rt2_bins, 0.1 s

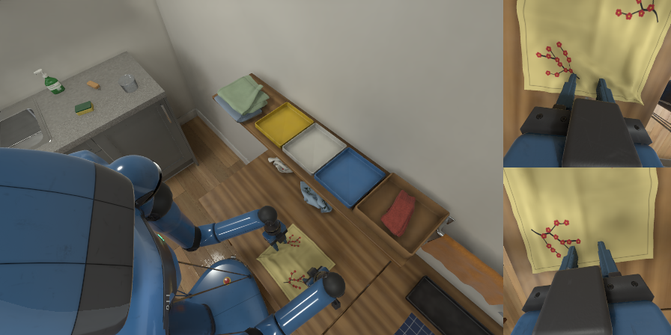R 460 -93 17, -8 30 -95, 96 28 1, 40. L 410 83 17, 9 -29 -95, -96 -28 0, 40. Base. Camera 260 -185 1138, 15 52 -84, 91 -41 -9

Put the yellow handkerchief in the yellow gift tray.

0 128 128 128 128 128 128 165 128 128 128 128 128 128 165 128 128 128
